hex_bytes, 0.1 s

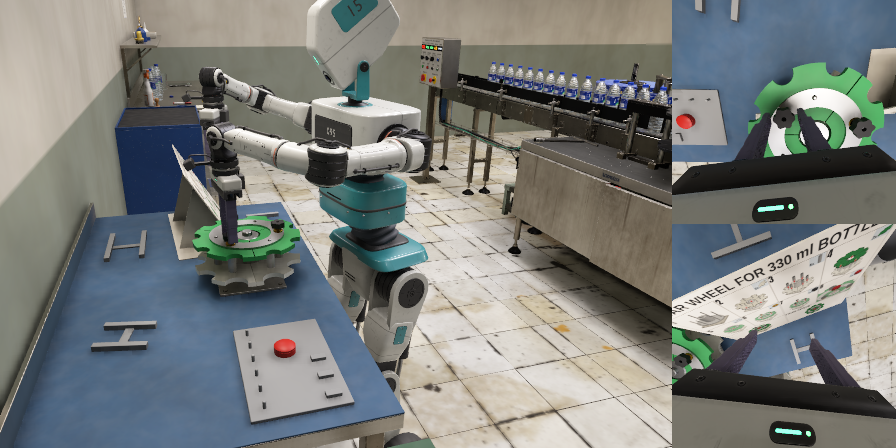R -388 441 1684, 0 100 0, 15 0 99, 98. L -271 531 1251, 0 100 0, -43 0 90, 49. Base. Camera 699, 0 37 93, 100 -1 0

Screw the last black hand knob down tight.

8008008008008008003BB8008008008017FF53D9D6800800800
